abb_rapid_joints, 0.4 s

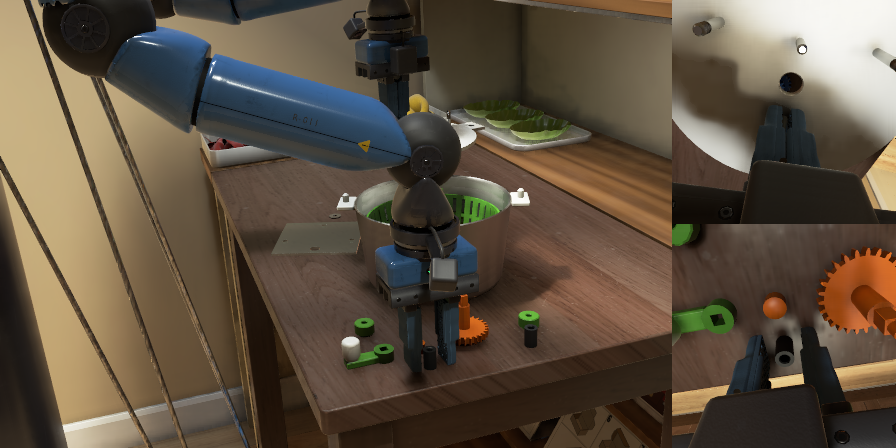R joints 14 -3 73 0 -70 -104, 375 -287 17, 0 -1 -100, 100 1 0, 28. L joints -18 9 88 0 -97 -63, 472 87 175, 0 0 -100, -99 -16 0, 5. Torso joints 845. Base. Camera 129 -961 447, 21 91 -36, 96 -25 -8
T_ROB_R: MoveAbsJ [13.5,-3.0,72.8,-0.3,-69.8,-104.1], vmax, fine, tool0;
T_ROB_R: g_MoveTo 27.9;
T_ROB_L: MoveAbsJ [-18.2,8.9,88.0,0.1,-97.0,-62.8], vmax, fine, tool0;
T_ROB_L: g_MoveTo 5.3;
Set_torso [845.0];
Set_base [0.0,0.0,0.0];

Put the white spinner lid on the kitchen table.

T_ROB_R: MoveAbsJ [13.4,-4.6,79.1,-0.3,-74.4,-103.5], vmax, fine, tool0;
T_ROB_R: g_MoveTo 30.9;
T_ROB_L: MoveAbsJ [-1.1,6.0,89.7,0.1,-96.0,-54.2], vmax, fine, tool0;
T_ROB_L: g_MoveTo 0.0;
Set_base [0.1,0.1,0.0];
